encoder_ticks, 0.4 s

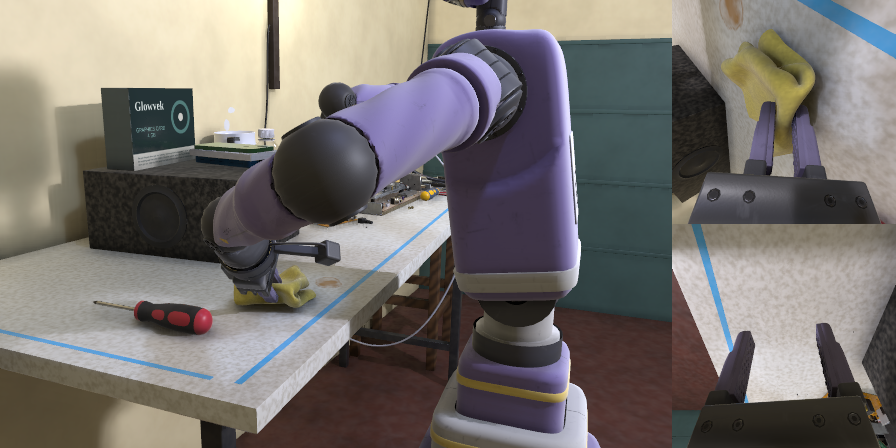R joints 93 51 -87 120 86 -91 -29, 335 -135 101, 0 0 -100, 99 15 0, 50. L joints 52 74 -72 114 113 -40 23, 318 136 33, 12 -73 -67, -11 66 -74, 13. Torso joints 255. Camera -61 814 298, 38 -90 -22, -92 -39 0
3106,2629,1059,3414,3027,1017,1713,50,2636,2893,1233,3350,3339,1597,2310,13,255

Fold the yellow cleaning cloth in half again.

3106,2629,1059,3414,3027,1017,1713,50,2637,2900,1237,3353,3346,1593,2306,26,255
